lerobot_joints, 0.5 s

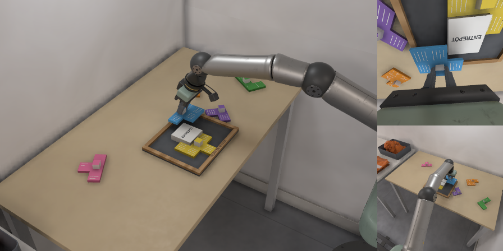R joints -17 59 -16 45 12 57 6, 809 131 68, 36 0 -93, -1 100 0, 21. Torso joints 384. Base. Camera 126 1115 965, 43 -64 -63, -83 -55 -1
{"j1.pos": -16.8, "j2.pos": 58.9, "j3.pos": -15.9, "j4.pos": 45.2, "j5.pos": 11.5, "j6.pos": 56.6, "j7.pos": 5.9, "grip.pos": 19, "t1.pos": 384.1, "forward.pos": 0.0, "left.pos": 0.0, "turn_left.pos": 0.0}

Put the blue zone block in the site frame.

{"j1.pos": -16.7, "j2.pos": 59.6, "j3.pos": -15.6, "j4.pos": 46.3, "j5.pos": 11.6, "j6.pos": 54.7, "j7.pos": 5.5, "grip.pos": 0, "t1.pos": 384.2, "forward.pos": 0.0, "left.pos": 0.1, "turn_left.pos": 0.0}
